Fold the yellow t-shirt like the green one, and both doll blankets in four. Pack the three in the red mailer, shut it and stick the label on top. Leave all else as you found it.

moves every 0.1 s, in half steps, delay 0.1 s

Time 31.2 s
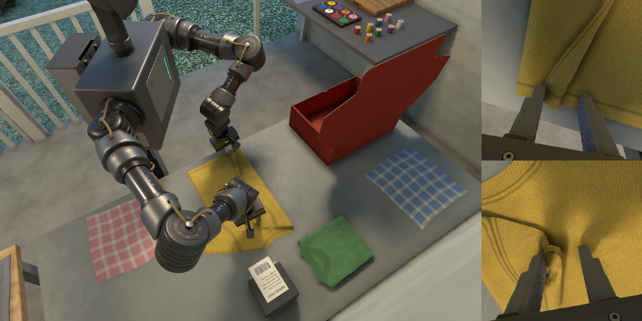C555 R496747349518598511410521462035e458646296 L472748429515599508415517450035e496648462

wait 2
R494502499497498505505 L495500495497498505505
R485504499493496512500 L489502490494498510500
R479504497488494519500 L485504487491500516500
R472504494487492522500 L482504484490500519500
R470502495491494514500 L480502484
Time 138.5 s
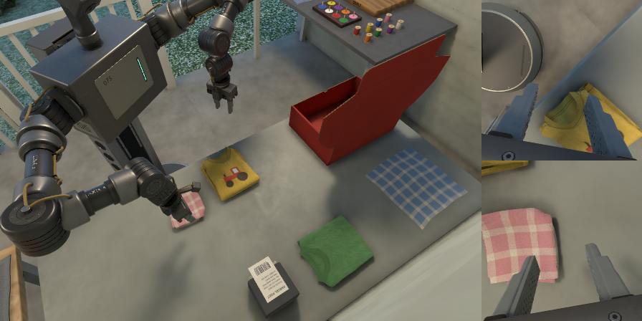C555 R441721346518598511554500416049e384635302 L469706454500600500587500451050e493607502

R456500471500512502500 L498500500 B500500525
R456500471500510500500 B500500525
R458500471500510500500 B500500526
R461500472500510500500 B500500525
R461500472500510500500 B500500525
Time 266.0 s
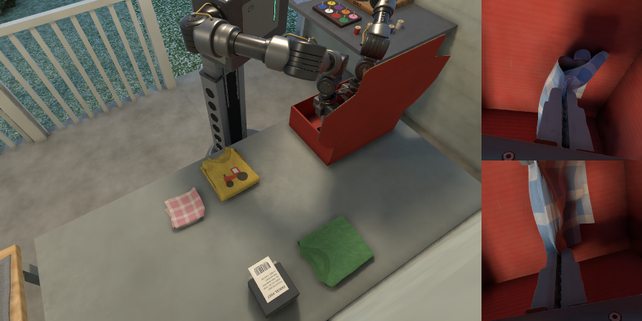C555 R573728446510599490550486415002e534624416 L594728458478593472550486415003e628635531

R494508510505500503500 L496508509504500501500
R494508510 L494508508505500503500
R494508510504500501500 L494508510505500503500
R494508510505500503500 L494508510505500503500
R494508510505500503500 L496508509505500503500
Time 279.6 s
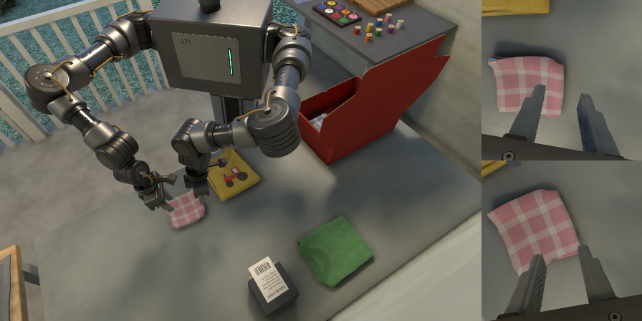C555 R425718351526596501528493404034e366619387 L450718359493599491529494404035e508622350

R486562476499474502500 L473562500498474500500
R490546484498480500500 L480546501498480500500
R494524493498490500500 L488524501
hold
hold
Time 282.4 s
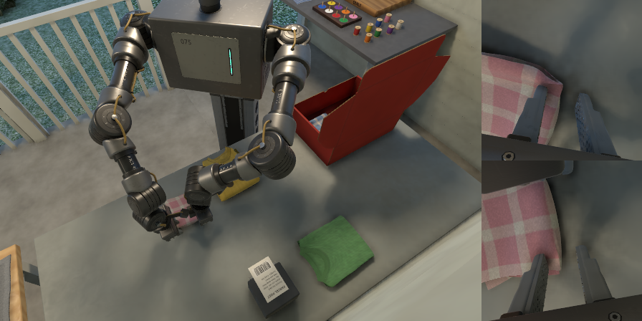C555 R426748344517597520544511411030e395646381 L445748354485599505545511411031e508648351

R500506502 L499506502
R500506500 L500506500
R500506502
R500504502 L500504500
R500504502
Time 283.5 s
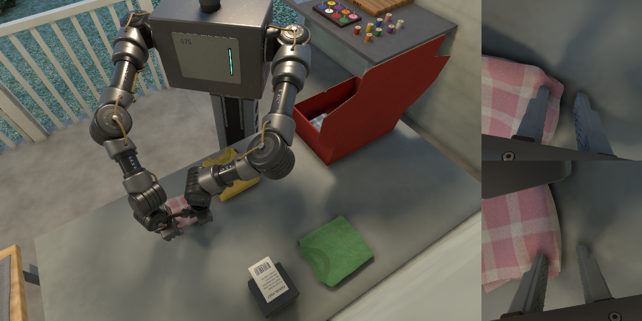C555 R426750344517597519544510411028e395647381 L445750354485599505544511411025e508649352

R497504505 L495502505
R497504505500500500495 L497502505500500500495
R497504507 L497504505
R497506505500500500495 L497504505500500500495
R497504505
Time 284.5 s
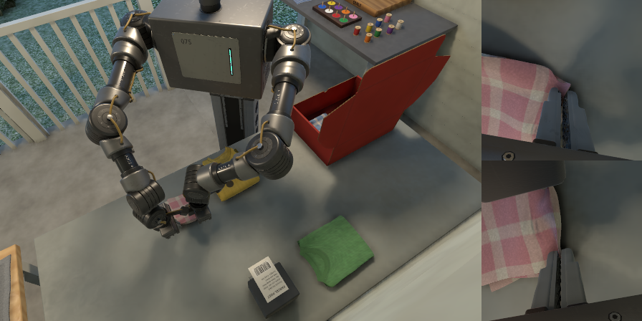C555 R425750347516597520544511411002e392647381 L444750356485599504545511411004e507649352

L499504504
hold
R499506502
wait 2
R499496502 L500496502
R499486504500500498500 L499486502
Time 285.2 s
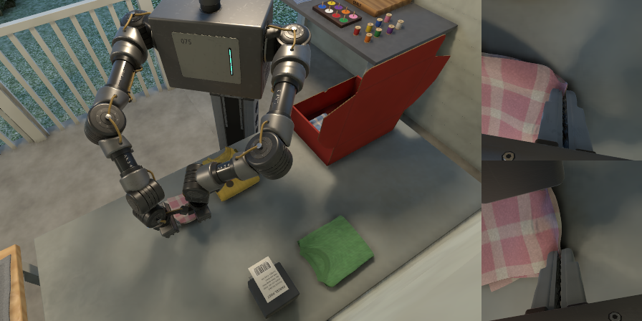C555 R425750347516597520544511411002e391646381 L444750357485599504545510411002e507649352

R497472505 L497472503500500498500
R496462507498500499500 L497462505
R496456509498500499500 L496456511497500497500
R496458511497500497500 L494458512
R495458514497500497500 L493458514498500499500
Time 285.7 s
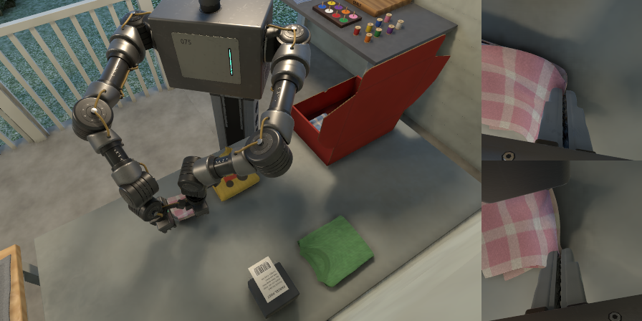C555 R424742349518597518545509411002e385641381 L443742358487599503545509411002e506645351

R493460516498500499500 L493462516498500499500
R491460516498500499500 L491460516498502499500
R492462518498500499500 L492460518497502497500e484468502
R490462519497500497500 L490460519e482464502
R490460521497500497500 L490460519495500497500
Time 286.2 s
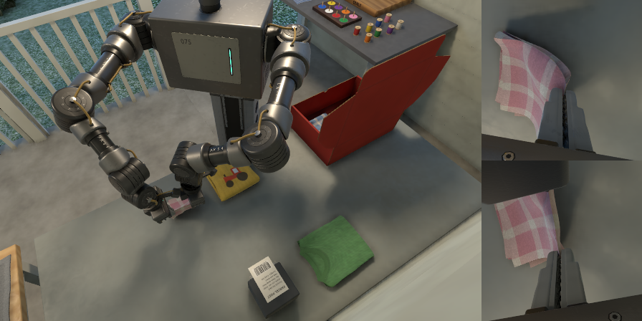C555 R422732353519597516545506411002e375633383 L441732362488599501544506411002e504638351

R492462520498502499500 L492462518
R494460518498504499500 L494460518498504499500
R494462518498504499500 L496462517
R494460520498504499500 L496462517498504499500
R497462521498504499500e478468513 L495462515498504499500
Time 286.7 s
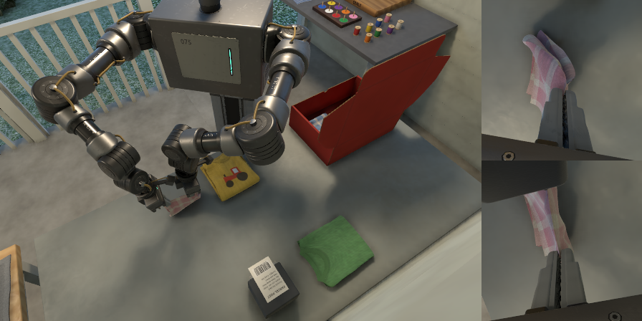C555 R420722358521597513543502410002e366627386 L439722366489599499543503410002e501630352

R494462520498504500500e476468512 L496462517498506499500
R495462522500504500500e476470514 L498460517498506499500
R496460519500506498500 L497460515498506499500
R498470517 L499472515
R498474511498502499500 L498476511
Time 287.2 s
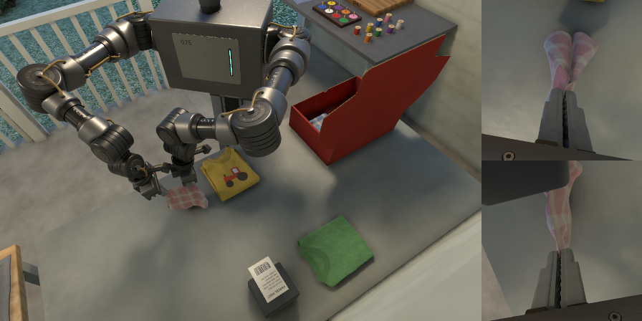C555 R419713363522597510539501408002e360620390 L439713370490599497539501408002e499623353

L499488506500502500500
R500496502
hold
hold
hold
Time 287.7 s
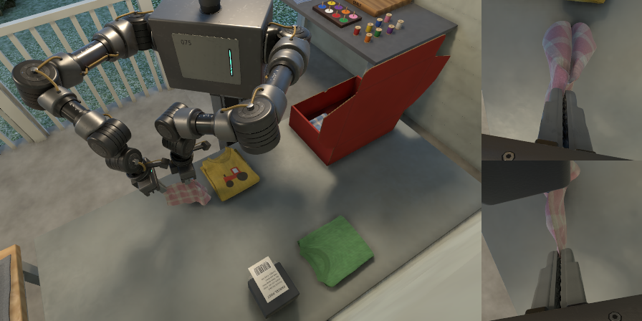C555 R419710364523597509538500408002e358617391 L438710371491600497538501407002e498621353

hold
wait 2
R504494501500508500500 L504492499500506500500
R509484504501514498500 L509484496500512498500
R514474507501522498500 L515474494500520498500
R518468508501526496500 L521470493501526496500
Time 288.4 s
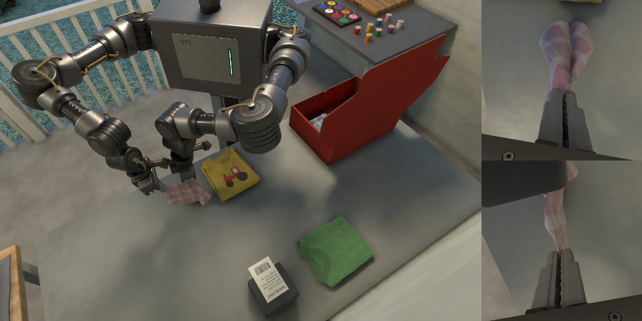C555 R420709364524597509534500406002e357617392 L439709371491600497534500406002e499620353

R521468510501528496500 L524468490501530496500e518464500
R523472509501530496500 L524470488501530496500
R523478509501530496500 L524476486501530496500
R525482509501530496500 L525482486501530496500
R527484508501530496500 L527484483499530496500
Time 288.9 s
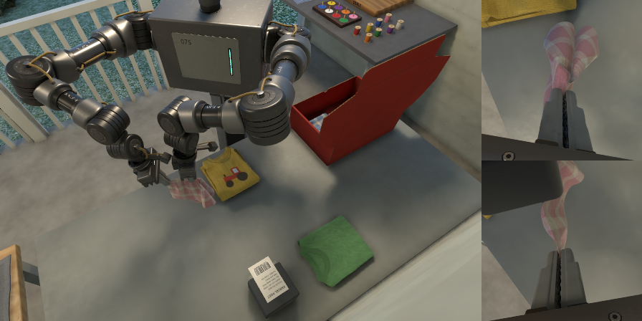C555 R425702366528596503511500401002e355616393 L445702368494600499511500401002e504612353

R528486506499532496500 L529486483499530496500
R531488503499530496500 L531490483499530496500
R533490502499530496500 L530490481500530498500
R535492500500530498500 L530490481500530498500
R535492500500530498500 L530492479500530498500
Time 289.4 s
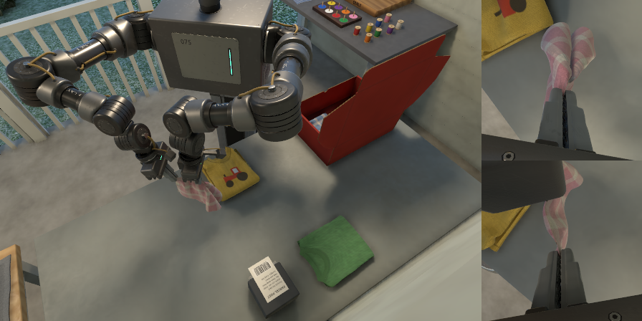C555 R432699367531595495484500401002e356616393 L452699364497600500485499401002e510608352

R536494498499530496500e526492488 L530494481499530496500
R536494498499530496500e528492487 L530496479499530496500
R535496500499530496500e527500485 L526496482499530496500
R535498502500530498500e533500484 L525498482500530498500
R537500502500532498500e543498482 L525500482500532500500
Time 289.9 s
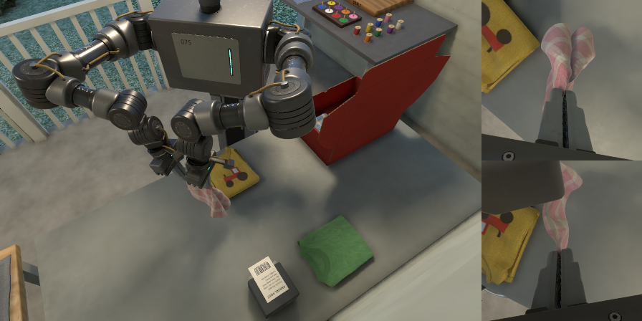C555 R441697367531594487460500409002e362615390 L459697359500600500460500408002e516606351

R539502501500532500500e549498480 L526502482500532500500
R543500500500530500500 L526500482500530500500
R544502502500530500500 L525502482500530500500
R540502503500530500500 L523502482498530500500
R533502502500530500500 L519502485498530500500e516492500
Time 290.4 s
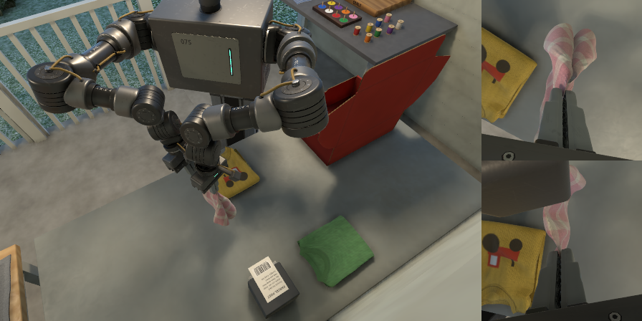C555 R451698367527594479437501423002e374615385 L465698354500600500437500422002e522605351

R527502502500530500500 L514502491500530500500e511490502
R519504502498528500500 L509504494500528500500
R511504502498520500500 L505502495500520500500
hold
L500500500
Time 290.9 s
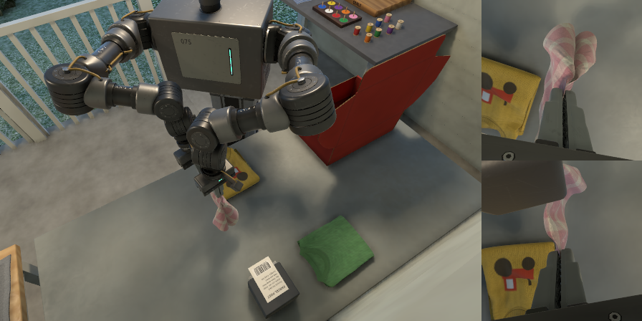C555 R457698368521594473420500439002e385614382 L469698352500600500421500439002e525604351

hold
hold
hold
hold
hold
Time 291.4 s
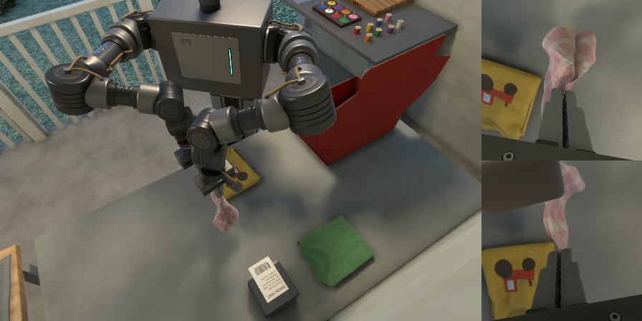C555 R457699368521594472420500440002e386614382 L469698352500600500420500440002e525604351

R493506497500502500500 L495506497500502500500
R488516494500504500500 L488516494500504500500
R477528489 L477530489
R470538484500502500500 L468538485
R461546482502502500500 L461546482500502500500
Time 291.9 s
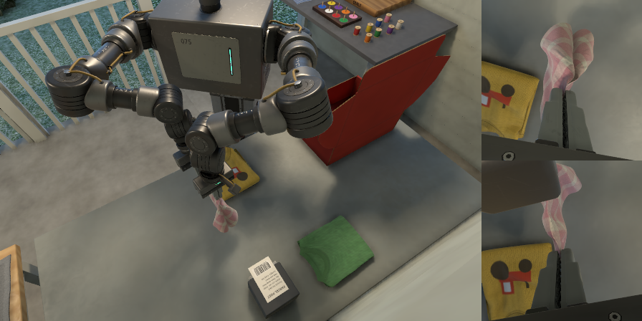C555 R455701367520594472419500441002e384616382 L467701351500600500419500441002e522606351

R459548481500502500500 L459546481
R461546484500502500500 L461546480
R466542485e471528507 L465540483
R466540487 L468540485
R468538487 L468538487
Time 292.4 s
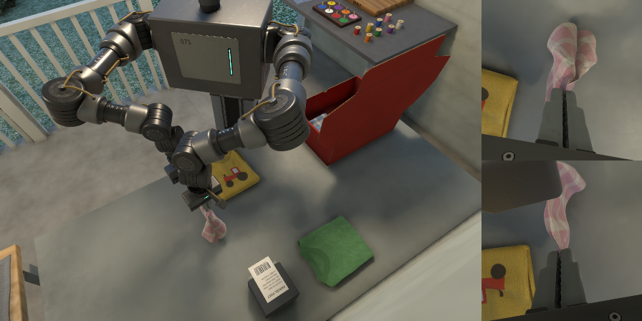C555 R446713362520594472418500442002e375626383 L457713346500600501419501442002e512615350

R468538485 L468538485
R466538485 L466538485
R466538485 L466538485
R466538487 L466538487
R468538485 L468538487
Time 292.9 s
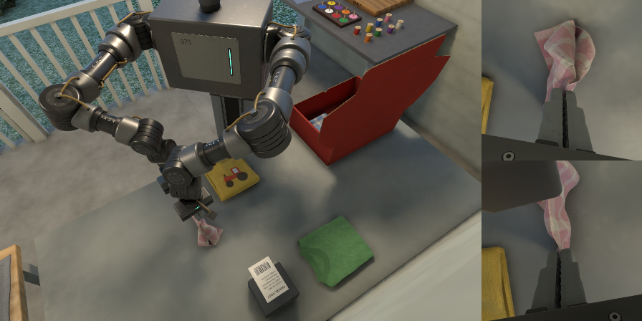C555 R437722359520594472418500442002e368633386 L449722342500600500419500442002e502623352

R466538487 L468540487
R466538485 L466538487
R466538487 L466538487
R466538487e480522513 L466538485
R468536487e478520513 L468538485
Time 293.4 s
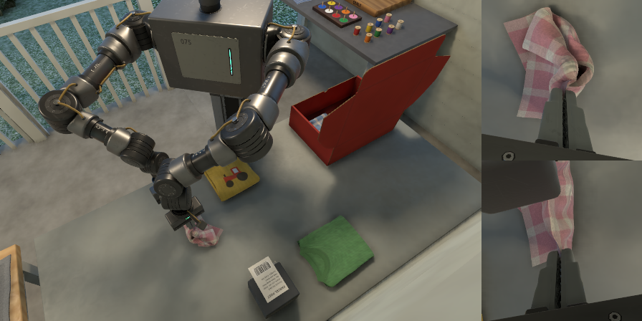C555 R429732355520594472418500442002e361641389 L440732339500600501419500442002e492632355

R466538487e480518513 L466538485
R466538485 L468538485
R466538485 L466538487
R466536487 L468536487e448556541
R471528488 L473530488e451554544
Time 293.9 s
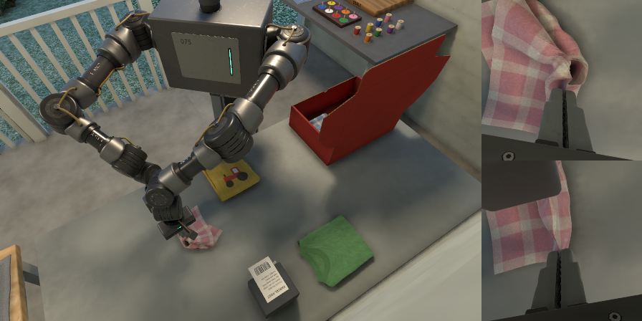C555 R421742352520594472418500442002e357646392 L432742335500600501419500442002e480642362

R480520492 L480522492e460542538
R491510496 L488512494e477522526
R498504499
hold
hold
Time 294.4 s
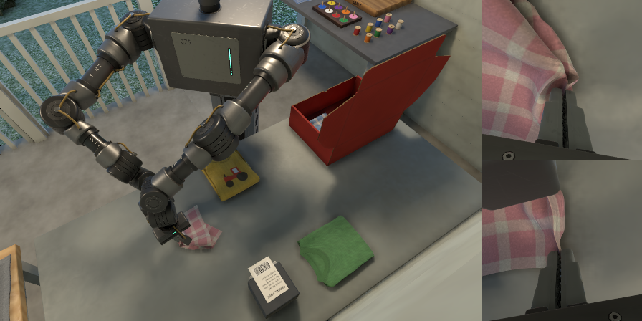C555 R416746350520594472418500442002e355649394 L428746333500600500419500442002e471651370

hold
R500500500500500500514 L500500500500502500514
R500498500500500500506 L500498502500502500506
hold
hold
hold
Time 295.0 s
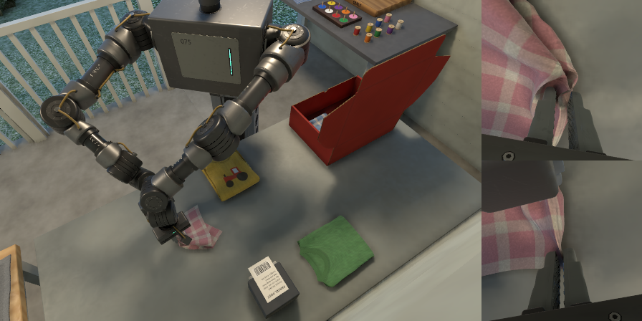C555 R416746350520594472418500442006e355649394 L428746334500600500418500442012e472650369

L500500500
R500500500500500500513 L500500500500500500514
R500496500 L500498500
R500490500500500500521 L500490500500500500522
R500476500 L504472501
R500462500500500500504 L509454504
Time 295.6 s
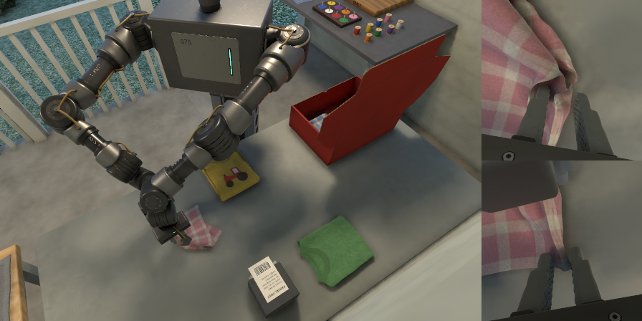C555 R416745350520594472418500442026e355648394 L428746334500600500418500442028e472650369

R502452501500494502500 L516436507500498500500
R502452501499486504500 L519428510500496500500
R502462501498476509500 L525438511500492500500
R501476504498468511500e510464489 L527452510500490500505
R504486507501462512500 L529466510502488500500
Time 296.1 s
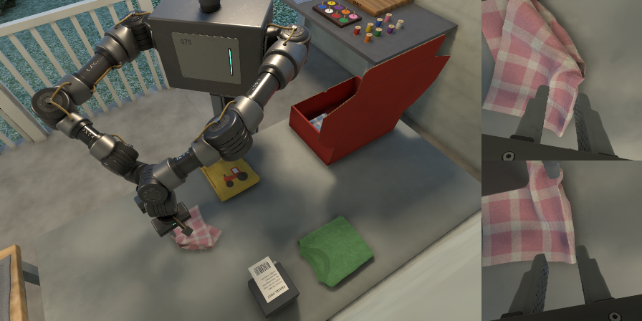C555 R416735350520594473424497436030e354641393 L431731335500600499420500440028e482637360

R503488505499462513500 L530470507502488500500
R504488507499462513500 L532474507502488500500
R504490507499462513500 L534474504500490500497
R506490509499462513500 L536476504500490500500
R506492507499462513500 L536480504500490500500e540476485
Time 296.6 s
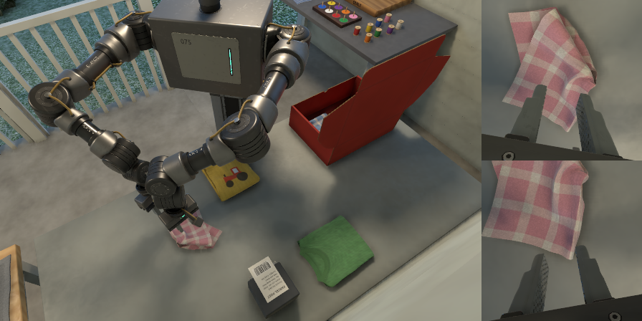C555 R417732352517596478449490414030e357634391 L439724337500600499426500432033e493632354

R506494509499462513500 L536482504500488500500e536468487
R504494509499462513500 L536482504502488500500
R504494509499462513500 L536484504502488500500
R506496509499462513500 L536486504500490500500
R508496508499462513500e528480487 L534486506500490500500
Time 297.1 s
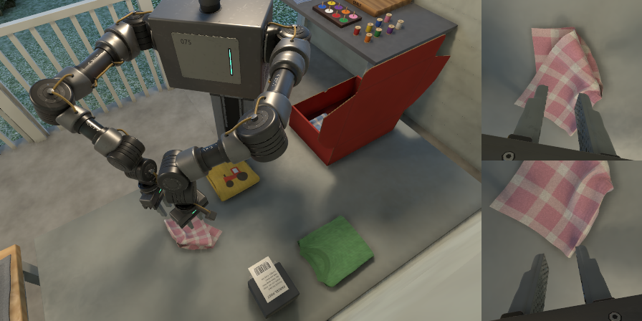C555 R418730354513598482481485403030e362630388 L448719338500600500433500426030e503626351

R508496506499462513500e524476490 L532486507500490500500
R508496506498462511500e524480490 L528486508500488500500
R506498507500462508500 L529488510500488500500e530484495
R505494505499462506500 L526484506500488500500e526464498
R506500507501460506500 L529488510500488502500
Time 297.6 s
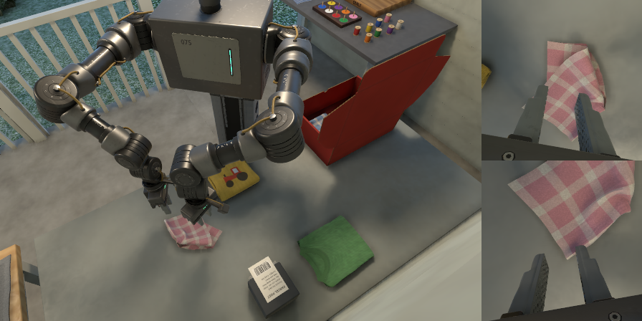C555 R420729355509598485515484403030e368625386 L456715339499600499441499420030e512623349

R508498506501460504500 L527486510500488502500
R510494506501460504500 L527486510499488504500
R508498506501460504500 L527488510499488502500
R508498506501460504500 L527488510499488502500
R508498506499460504500 L525488511500488502500
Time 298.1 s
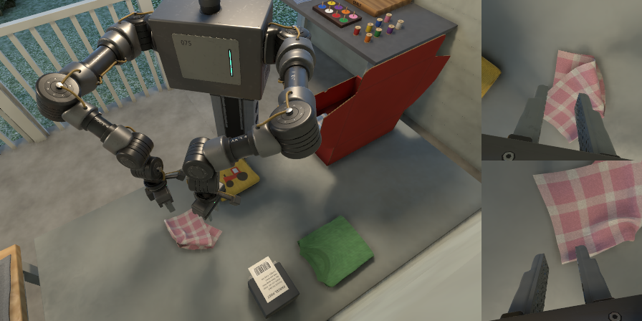C555 R422729357510599489549486414030e370623385 L463713342497600498450497414030e521620348

R508498506499460504500e503506497 L525488511500488502500
R508498506501460504500 L525490511500488502500
R508498506501460504500 L525492511499488504500
R508500506501460504500 L523494511499486504500
R508498506501462504500 L520492508499488502500
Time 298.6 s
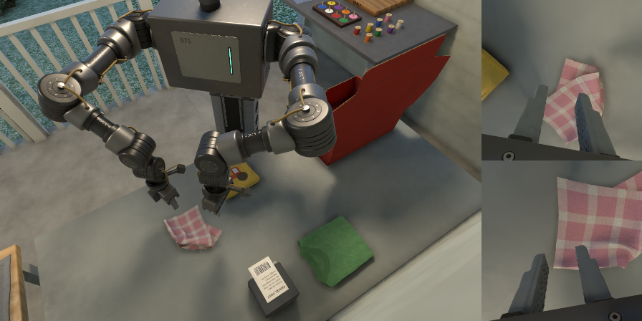C555 R424729358510599493575488436030e372623384 L469710344495600497459496409030e529618348

R505498503500476502500 L514494505500492500500
R500500502
hold
hold
hold
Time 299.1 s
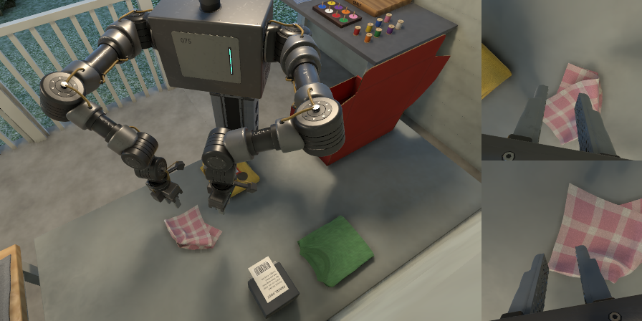C555 R425729359509599494586489450030e374622384 L472709345494600496465495407030e533618348

R505498503500484502500 L509498502500496502500
R507498504500468502500 L514498507499490502500
R507498504499460504500 L516498509499488502500
R507500504499460504500 L514498507499488502500
R507500504499460502500 L512498507500490502500
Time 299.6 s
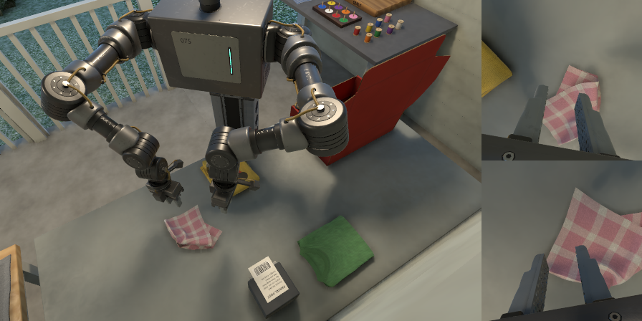C555 R426728360509600496593491465030e376621383 L474709346493600496469494405030e535618348

R507500504500460500500 L512500507500490502500
R507500504498460500500e502506500 L510500508500490502500
R505502505498460500500 L510500506500490502500
R505502505498460500500 L508500506500492502500
R507502503498460500500 L508498508500492502500
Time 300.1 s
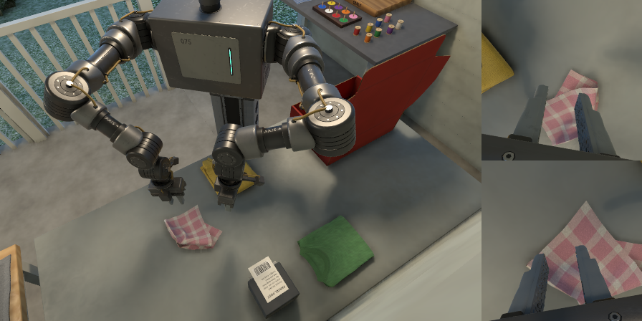C555 R427729361508600498600492499030e378621383 L477709348492600495478493403030e539619349

R509502504498460500500 L508500508500492502500
R507504504498460500500 L508500508500490502500
R505504505498460500500e508500498 L506500509500490502500
R505504505498460500500e504512499 L506500507499490502500
R507504504498460500500 L504500507499490502500
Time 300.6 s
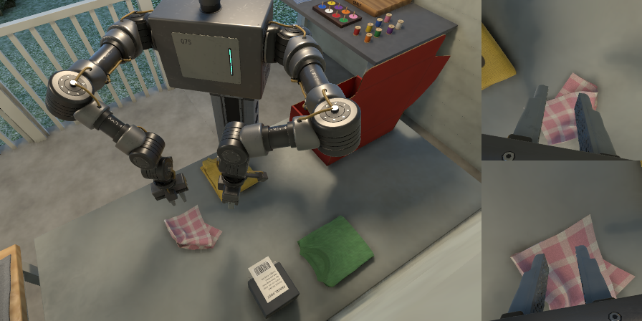C555 R429729362508600499594492534030e380620382 L478708350490599495486493401030e542619349

R507504503498460500500 L504500507500492502500
R507502503498460500500 L504498507500492502500
R507504504498460500500 L504500507500492502500
R507504504498460500500e503506497 L504500507500490502500
R507504504498460500500e501514498 L502500508500490502500
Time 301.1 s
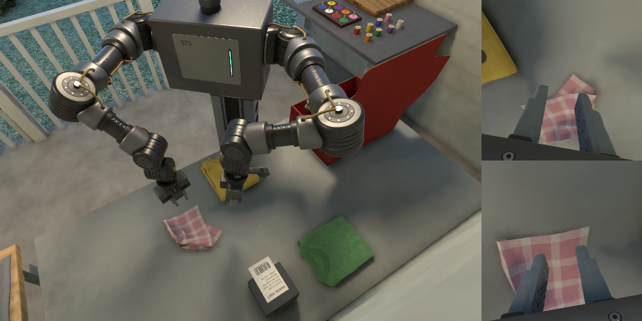C555 R431730363508600500577494564030e382620382 L480708352489599493494493400030e544620349

R505506503498460500500 L502500508500492502500
R505508503498460500500 L502502508502492501500
R507504503498460500500 L504500507502492500500
R509506504498460500500 L502502508500492500500
R507508504498460500500e510512498 L500504510500494500500
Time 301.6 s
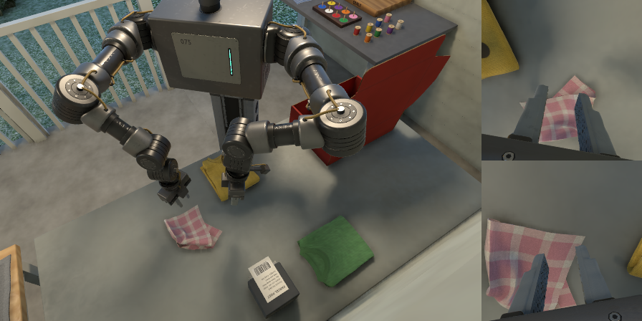C555 R432732363507600501550495587030e384622381 L480709353488599493502494400030e545620349

R507508503498460500500e500516498 L500504508500494500500
R507510503500462500500e501514498 L500504508502494500500
R506510501498460500500 L500504508502492501500
R509510502498460500500 L500506510500492502500
R509510502498460500500e510510498 L500504508500492500500
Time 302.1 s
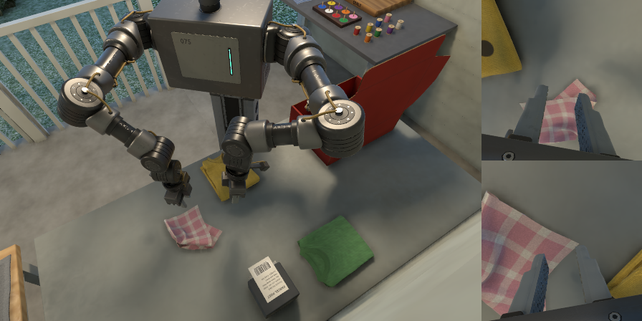C555 R434734364507600502518496598030e386624381 L480710355488599494507494400030e545621349

R507510503500460498500e502518500 L498504511500492500500
R505512503500462498500e506512499 L496504509502494500500
R502510501498468500500e508508498 L496504507502494500500
R505506503498476500500e508502498 L497502505
hold
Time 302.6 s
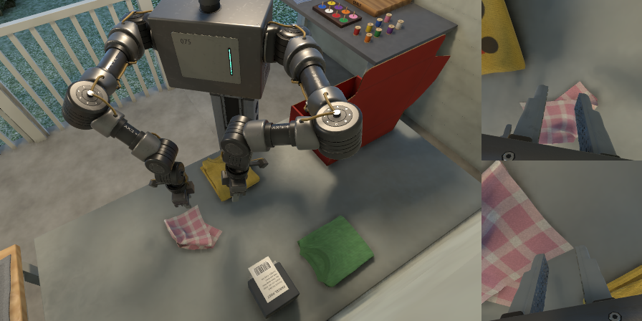C555 R435737364506600503485498599030e388626380 L480711357488599493513495401030e544622349

R502500500500496500500
hold
hold
hold
R502504500
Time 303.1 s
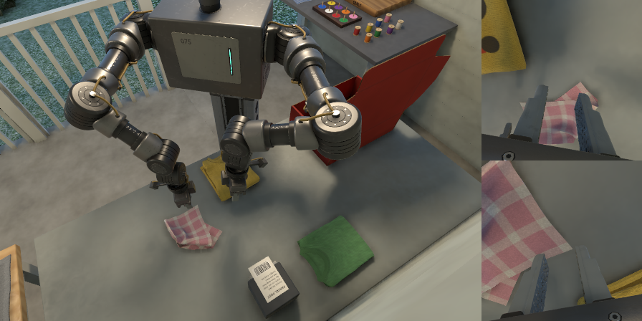C555 R436737365506600503479498598030e389627380 L480711358489599494514495401030e543622349

R506512499
R507520496499498502500
R509526494e516528496
R507530494497500503500e512536497
R505530495497500503500e504538501
